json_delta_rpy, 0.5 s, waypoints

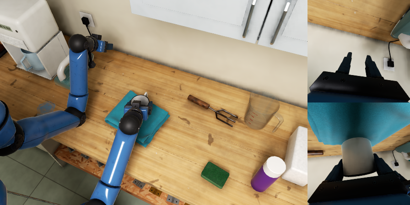R 536 360 109, 35 74 -57, -90 43 0, 81. L 470 682 210, 48 57 -67, -76 64 0, 42. Camera 434 -278 1001, 14 57 -81, 94 -33 -6

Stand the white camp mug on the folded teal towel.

{"right": {"position": {"x": -43.3, "y": 40.4, "z": -22.0}, "rotation": {"roll": 0.0, "pitch": 0.4, "yaw": 5.4}, "grip": 0.76}, "left": {"position": {"x": -0.6, "y": 0.3, "z": 0.5}, "rotation": {"roll": -0.4, "pitch": 0.4, "yaw": 0.0}}}
